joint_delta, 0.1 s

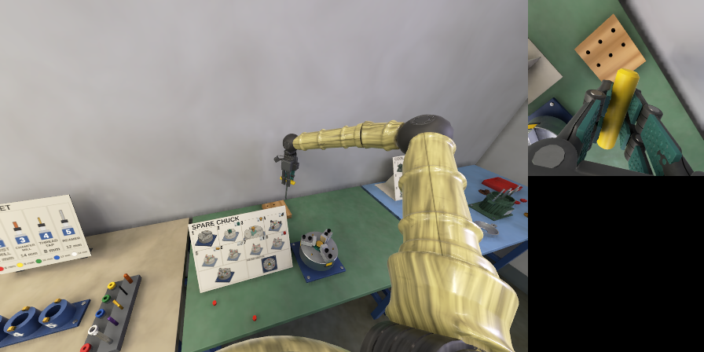R joints 118 52 43 86 110 68 -6, 811 -473 251, 0 1 -100, 48 -88 -1, 20. Torso joints 787. Base. Camera 132 -36 833, 76 -33 -57, -40 -92 0

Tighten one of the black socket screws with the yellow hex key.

R528526515542481536301480 B500500500
